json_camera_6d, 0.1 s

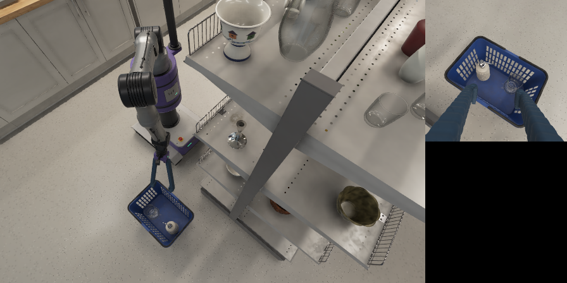R -335 297 1432, -13 77 63, -97 -24 9, 99. Camera 1849, 2 -47 -88
{"arm": {"position": [-0.335, 0.297, 1.432], "rotation": [-0.222, 0.597, -0.771, -0.967, -0.239, 0.092], "gripper": 0.099}}

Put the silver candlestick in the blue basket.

{"arm": {"position": [-0.317, 0.253, 1.389], "rotation": [-0.089, 0.662, -0.744, -0.994, -0.105, 0.025], "gripper": 0.096}}
